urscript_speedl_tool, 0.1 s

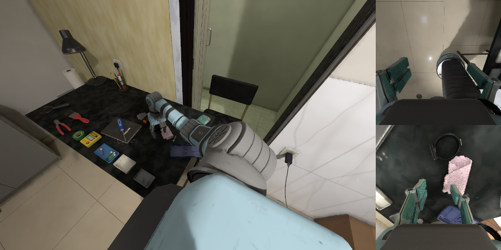R -168 607 477, -7 100 -3, 86 7 50, 55. L -567 440 4, 0 100 0, 50 0 87, 120. Camera 668, 0 75 66, 100 0 0

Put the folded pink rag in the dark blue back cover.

speedl(in_tool([0.015, 0.083, -0.060, -0.62, -0.03, 0.00]), a=5) # right
rq_move(106) # right
speedl(in_tool([0.000, 0.000, 0.000, 0.00, 0.00, 0.00]), a=5) # left
rq_move(0) # left
